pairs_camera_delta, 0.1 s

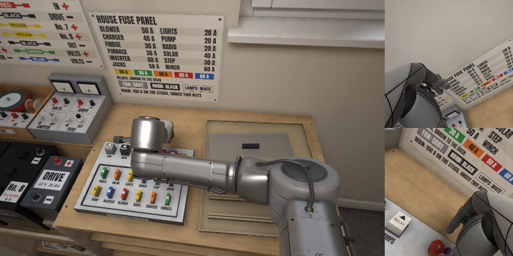R -103 63 765, 2 65 76, 13 -75 64, 21, tips 14 25 134, 16 78 136, 7 47 80, -11 44 71. L -244 -268 359, 3 65 76, -2 76 -65, 104, tips 9 10 133, 25 -112 135, 7 -113 135, -11 -113 131. Base. Camera 711, -3 -65 -76

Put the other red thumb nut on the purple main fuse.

R: position x=+6 y=-3 z=-5 grip=-1 thumb thumb_x=+0 thumb_y=+0 thumb_z=+0 index index_x=+0 index_y=-1 index_z=-1 middle middle_x=+0 middle_y=+0 middle_z=+0 ring ring_x=+0 ring_y=+0 ring_z=+0 | L: position x=+0 y=+0 z=+0 | base forward=+0 left=+0 turn_left=+0.0
